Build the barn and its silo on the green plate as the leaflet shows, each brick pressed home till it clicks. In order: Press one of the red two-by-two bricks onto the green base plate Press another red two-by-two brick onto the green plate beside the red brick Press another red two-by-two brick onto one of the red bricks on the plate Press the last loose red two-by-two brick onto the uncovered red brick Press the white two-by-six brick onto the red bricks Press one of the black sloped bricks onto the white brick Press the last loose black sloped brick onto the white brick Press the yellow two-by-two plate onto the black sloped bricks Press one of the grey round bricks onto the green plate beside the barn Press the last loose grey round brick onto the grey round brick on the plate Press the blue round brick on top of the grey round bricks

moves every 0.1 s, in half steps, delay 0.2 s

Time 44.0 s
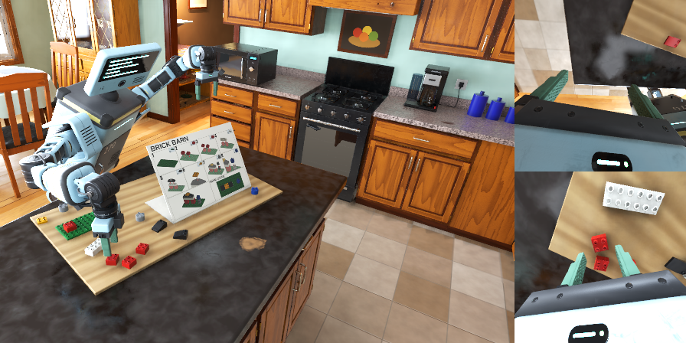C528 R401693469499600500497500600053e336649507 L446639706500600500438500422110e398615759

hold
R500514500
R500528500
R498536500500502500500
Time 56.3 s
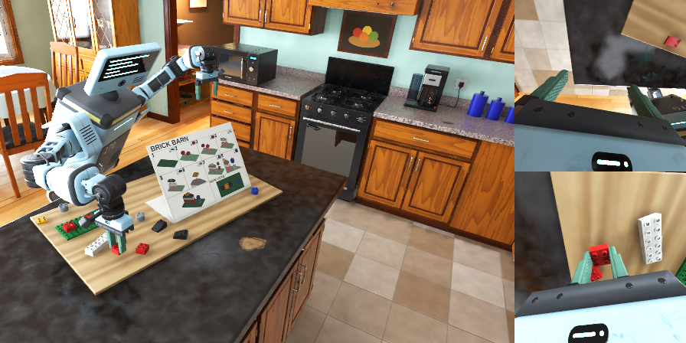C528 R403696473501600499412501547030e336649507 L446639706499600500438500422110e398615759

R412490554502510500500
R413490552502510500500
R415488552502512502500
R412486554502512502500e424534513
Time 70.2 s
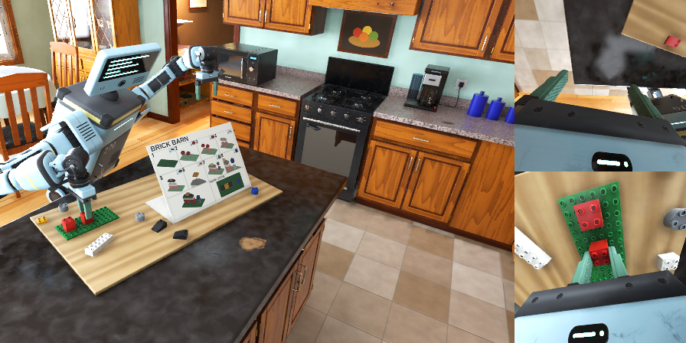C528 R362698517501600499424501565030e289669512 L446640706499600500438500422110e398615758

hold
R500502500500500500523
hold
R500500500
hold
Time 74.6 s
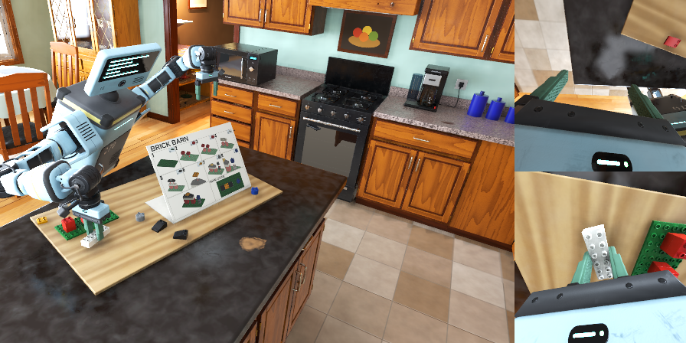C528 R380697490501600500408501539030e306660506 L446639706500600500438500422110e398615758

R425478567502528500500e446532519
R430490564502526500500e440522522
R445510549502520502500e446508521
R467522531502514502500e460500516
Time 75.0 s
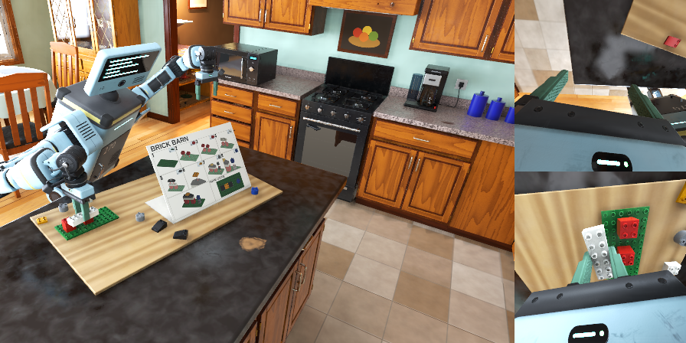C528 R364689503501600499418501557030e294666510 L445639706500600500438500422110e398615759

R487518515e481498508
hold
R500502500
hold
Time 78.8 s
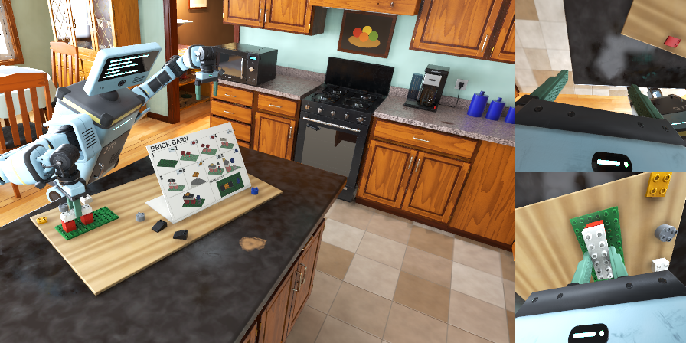C528 R356693511500600500425500566030e283662514 L446639706500600500438500422110e398614759

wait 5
R502502500
hold
hold
hold
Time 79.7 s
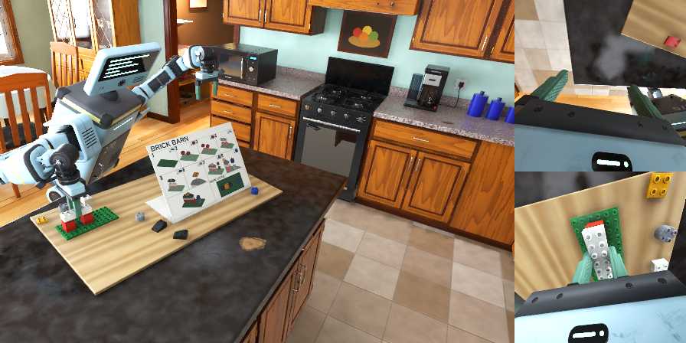C528 R356693511500600500425500566030e283662514 L445639706500600500438500422110e398614759

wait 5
R500506500
R500514500
R502520500
R502528498
R502532498
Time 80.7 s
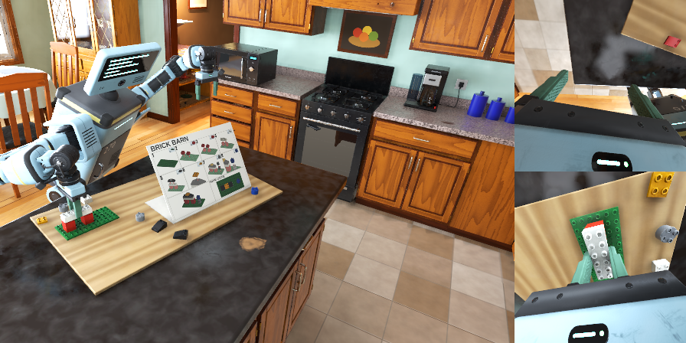C528 R356693511501600499425501566030e283662514 L445639706500600500438500422110e398614759

R502532498
hold
R502528498
R502516498e500510500
R502502498e504512498
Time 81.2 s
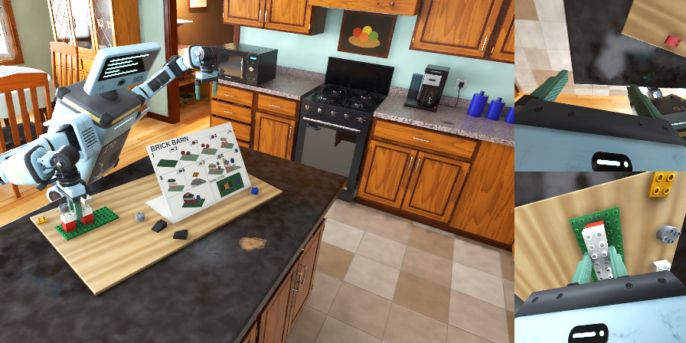C528 R356694511500600499425501566031e283662514 L445640707500600500438499422110e398614759

R502500498
hold
hold
hold
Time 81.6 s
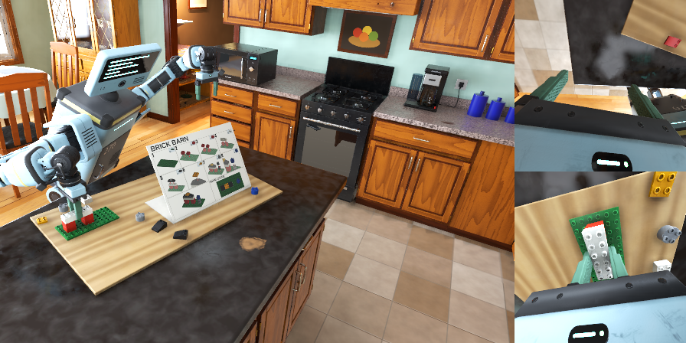C528 R357694510500600499425501566030e283663514 L446639706500600500438500422110e398615758

hold
R500500500500500500523
hold
hold
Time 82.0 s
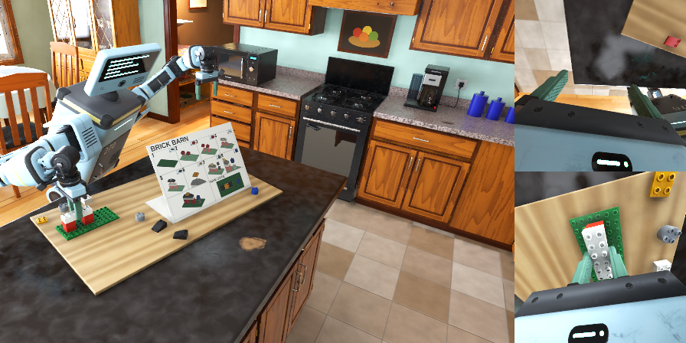C528 R357694510500600499425501566030e283663514 L446639706500600500438500422110e398615758

hold
R504488498502502500500
R515466495500504500500
R535452491500510500500
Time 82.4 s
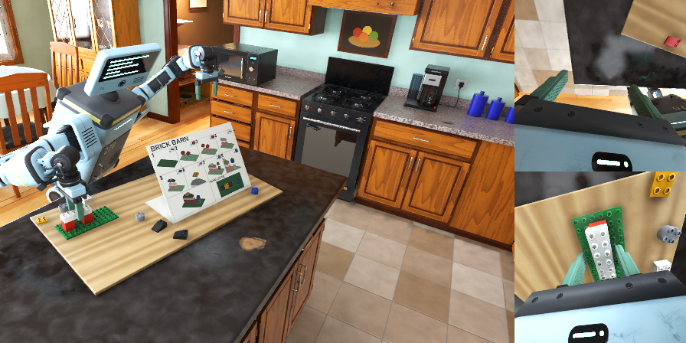C528 R357694510500600500425500566053e283663514 L445639706500600500438500422110e398615758

R562452484500520500500
R584460478500526500500
R597470477500526500500
R599480477500526500500
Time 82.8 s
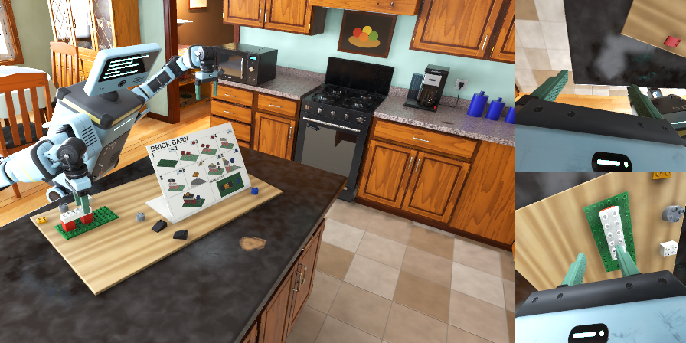C528 R367684508500600500432500574053e293661510 L445639706500600500438500422110e398615758

R599486475500526500500
R599488473498528500500
R601488473498528500500
R605490478498526498500e593460511
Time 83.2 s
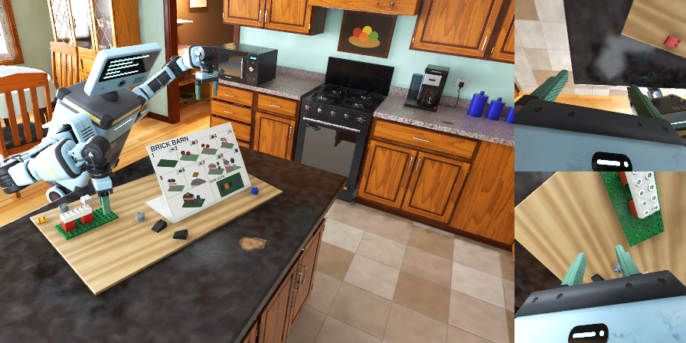C528 R388679502500600501449499586053e314654505 L445639706500600500438500422110e398615758

R604494482498526498500e591456517
R604498488498528498500
R605510498500528500500
R604520508498526500500
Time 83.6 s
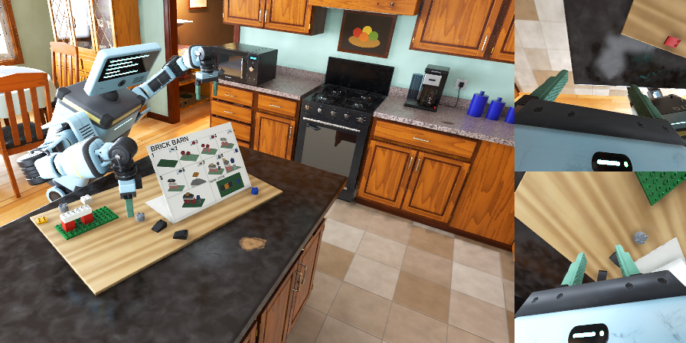C528 R411677498500600500467500595053e335646507 L445639706500600500438500422110e398614758

R599528517498526498500
R592538523498528498500
R588548524500528498500
R572554521500522500500
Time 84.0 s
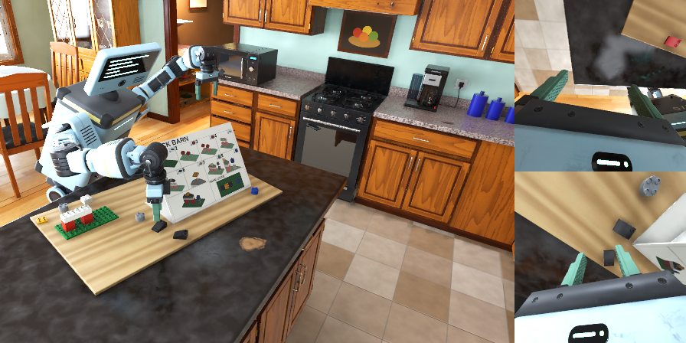C528 R433682500500600500488500599053e357642515 L446639706500600500438500422110e398615759

R547554513498516500500
R524542506498510498500
R508520501
hold
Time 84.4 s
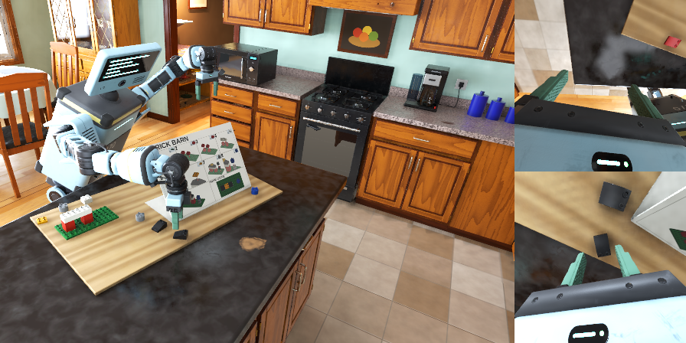C528 R446693505499600500503500600053e372645524 L446639706500600500438500422110e398615759

R500500500500500500500
hold
hold
hold
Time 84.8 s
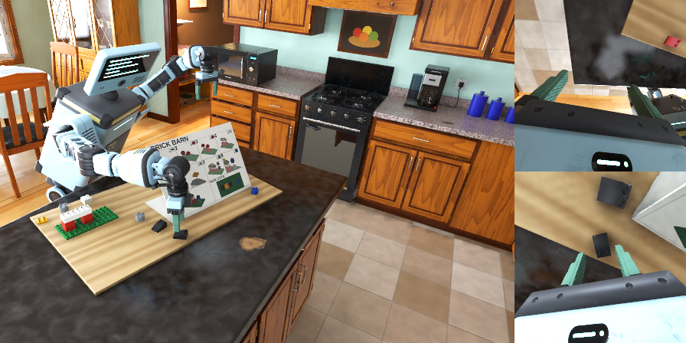C528 R447694505500600500504500600053e372646525 L445639706500600500438500422110e398615759

R506512503
R510526505
R507538507
R504542504
R500536502
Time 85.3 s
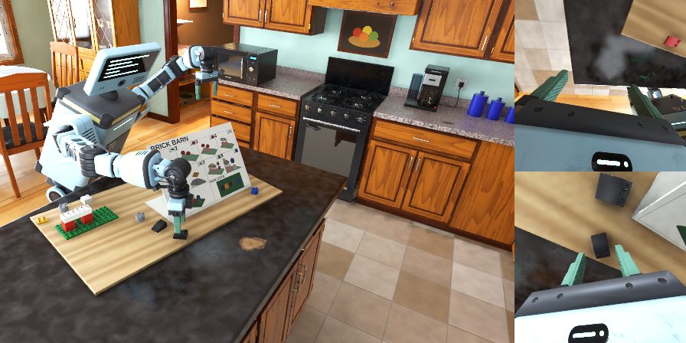C528 R448697505500600500504500600053e373647525 L445639706500600500438500422110e398615759

R500526500
R500512500
hold
R500500500
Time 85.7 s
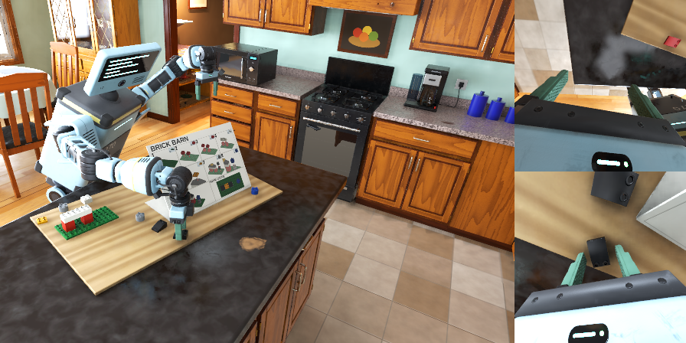C528 R448704506500600500504500600053e373650525 L445639706500600500438500422110e398615759

R500500500500500500460
R500500500500500500460
R500500500500500500460
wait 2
R500500500500500500460
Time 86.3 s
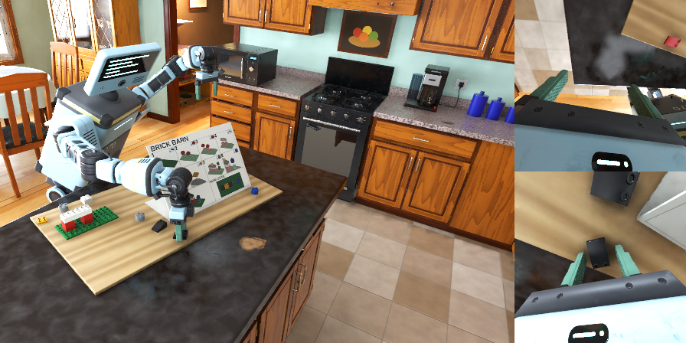C528 R448705506500600500504500600053e373650525 L446639706500600500438500422110e398615759

R500500500500500500466
hold
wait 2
R496476500500506500500e496494498
R490450501500512500500e489486493
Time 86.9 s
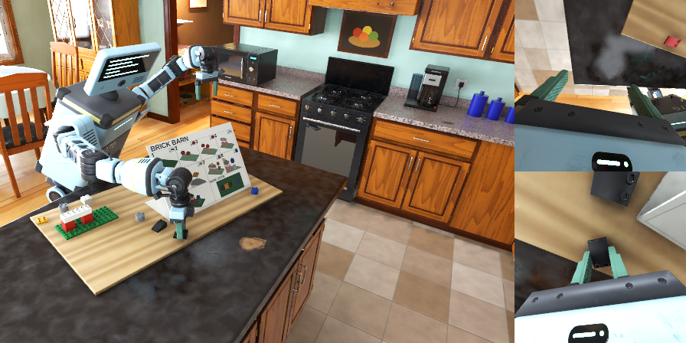C528 R448705506500600500504500600030e373650525 L446639706500600500438500422110e398615759

R478436502500522500500
R466432501500532500500
R459432504500536500500
R455434506502536500500
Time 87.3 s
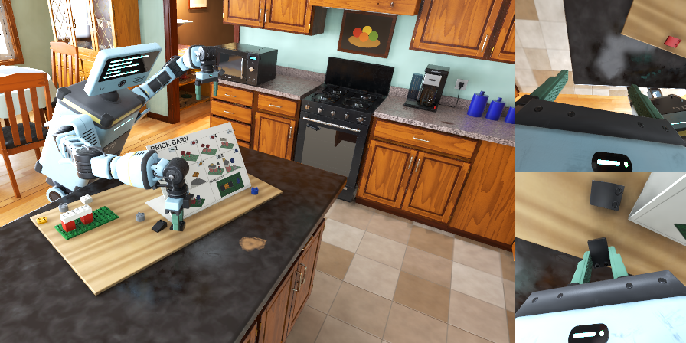C528 R445694506500600499517501599030e371648523 L446639706499600500438500422110e398615759

R453436504502536500500
R454436502500538500500
R453436504500538502500
R455436508502538502500
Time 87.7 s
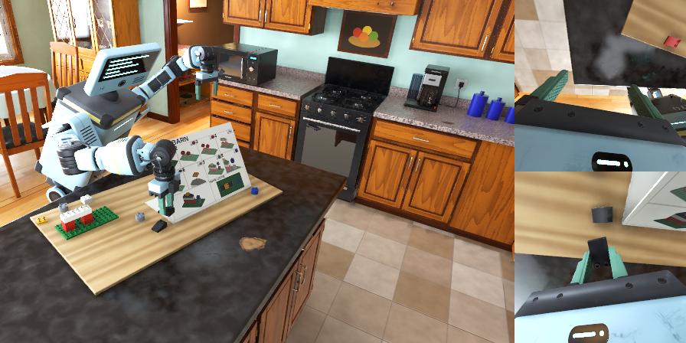C528 R435679507501600500543500590030e361641518 L446639706500600500438500422110e398615758

R455438508502536500500e463464492
R455440506500536500500e460454496
R452440501500538500500e458456498
R448442499500538502500e458460500
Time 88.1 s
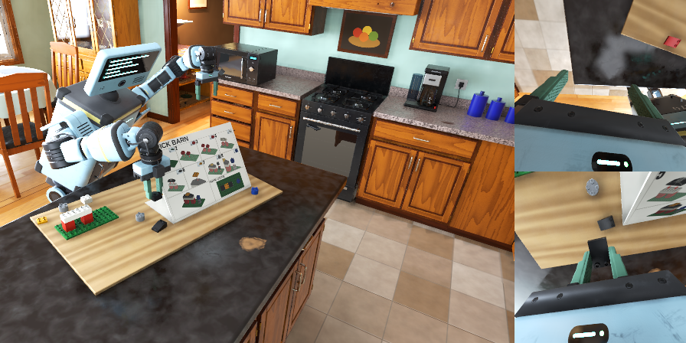C528 R425666508501600500567500574030e353635515 L446639706500600500438500422110e398615759

R446446499502536500500e454466498
R442448500500536500500e450470497
R438454498500538500500e446472499
R434458496500538502500e446480499
